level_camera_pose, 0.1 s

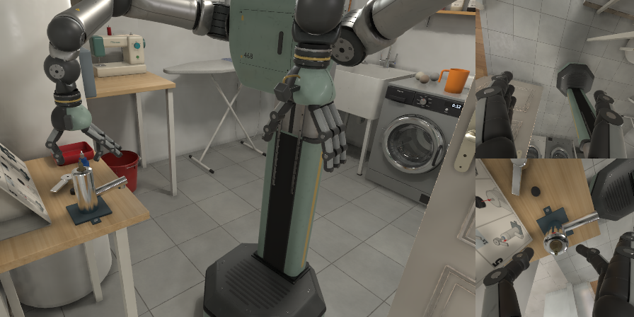R -406 402 785, -1 100 0, 95 0 30, 69, tips 0 -44 145, 23 101 131, 0 43 146, -23 102 129. L 126 241 556, 0 100 0, -73 0 69, 126, tips 0 76 145, 23 -74 147, 0 -74 147, -23 -74 147. Base. Camera 573, 2 44 90, 100 -5 0
R398600446499600500595500530069t500500500i500500500m500500500r500500500 L532560389500600500427500569126t500500500i500500500m500500500r500500500 B500500500

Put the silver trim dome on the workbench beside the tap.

R399605445500600500595500531069i500502498m500499500 L531560389
